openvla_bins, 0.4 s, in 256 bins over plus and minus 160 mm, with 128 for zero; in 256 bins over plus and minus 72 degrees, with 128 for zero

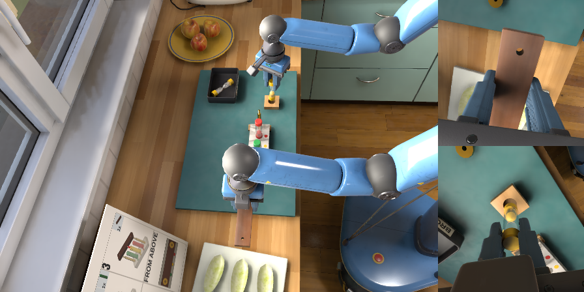R 173 -202 1215, 11 52 85, 82 44 -38, 21. L 68 150 965, 11 52 85, 99 4 -15, 37. Camera 1066, -11 -52 -85

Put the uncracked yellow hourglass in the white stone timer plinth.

127 125 123 128 128 128 50 128 128 128 128 128 128 87
